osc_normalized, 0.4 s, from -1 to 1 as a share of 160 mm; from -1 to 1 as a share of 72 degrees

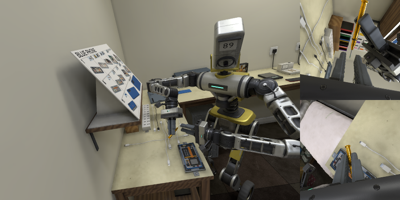R 499 -24 147, 52 40 -76, 22 -92 -34, 8. L 423 -13 138, 23 -97 0, 0 0 100, 18. Base. Camera 899 425 612, -51 -75 -41, -77 62 -17

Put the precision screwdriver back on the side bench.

[-0.088, -0.156, -0.011, -0.011, 0.026, -0.049, 0.99, -0.027, 0.092, 0.000, 0.010, -0.041, 0.000, 0.54, 0.000, 0.000, 0.000]
